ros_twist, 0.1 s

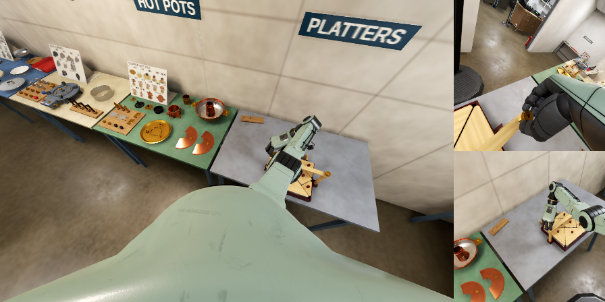R 574 -296 1024, 0 0 -100, -4 100 0, 18, tips 20 36 149, 31 73 149, 8 73 149, -14 51 67. Base. Camera 99 -1 1807, 54 -1 -84, -1 -100 0

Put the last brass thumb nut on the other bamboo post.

twist: {linear: {x: -0.001, y: 0.003, z: -0.006}, angular: {x: 0.00, y: 0.00, z: 0.00}}
gripper: {position: 0.003}
thumb: {thumb_x: 0.000, thumb_y: 0.000, thumb_z: 0.000}
index: {index_x: 0.000, index_y: 0.000, index_z: 0.000}
middle: {middle_x: 0.000, middle_y: 0.000, middle_z: 0.000}
ring: {ring_x: 0.000, ring_y: 0.000, ring_z: 0.000}
cmd_vel: {linear: {x: 0.000, y: 0.000}, angular: {z: 0.00}}
